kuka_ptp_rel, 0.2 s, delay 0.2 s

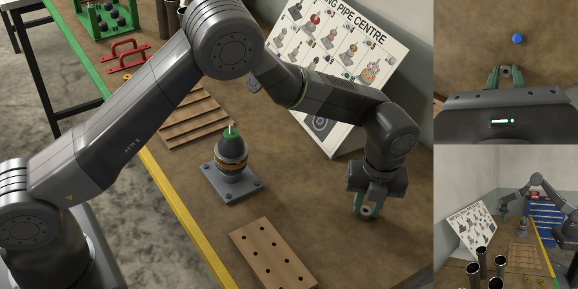R joints 13 61 57 0 62 -63, 677 -203 18, 0 1 -100, 77 -64 -1, 27. Torso joints 480. Base. Camera 114 -599 809, 34 64 -69, 87 -48 -2

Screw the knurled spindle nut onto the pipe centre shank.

PTP_REL {A1 -0.41, A2 -2.74, A3 1.25, A4 0.01, A5 1.52, A6 -3.66}
GRIP(16.9)
